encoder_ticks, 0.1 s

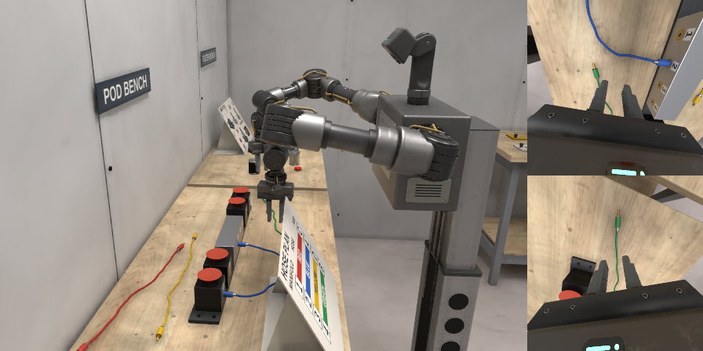R joints 109 51 -123 90 -73 12 6, 535 -450 142, 0 0 -100, -86 -51 0, 26. L joints 101 1 -108 99 -70 8 90, 465 11 126, 0 0 -100, 99 -14 0, 26. Torso joints 832. Base. Camera 429 1339 733, 5 -94 -33, -100 -6 0
3293,2624,652,3067,1222,2189,2121,26,3202,2057,819,3179,1247,2143,3075,26,832,0,0,2048

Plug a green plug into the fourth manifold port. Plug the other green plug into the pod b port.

3258,2643,641,3019,1249,2180,2130,26,3190,2031,796,3219,1278,2118,3227,26,835,0,0,2048
